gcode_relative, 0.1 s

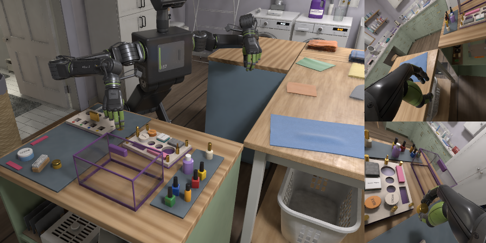R 391 -438 104, 0 0 -100, 90 -43 0, 22, tips 15 29 124, 23 66 125, 6 66 126, -10 42 56, -22 42 51. L 399 249 204, 1 0 -100, -91 42 -1, 32, tips 15 -23 124, 24 -70 125, 7 -70 125, -10 -41 66, -21 -39 60. Base. Camera 1352 -825 698, -70 50 -50, 58 82 1

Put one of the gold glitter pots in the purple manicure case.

T1 G91 G1 X13.2 Y11.4 Z0.1 A0.0 B0.1 C3.8 S7.5
T2 G91 G1 X0.0 Y0.0 Z0.0 A0.0 B0.0 C0.0 S32.2
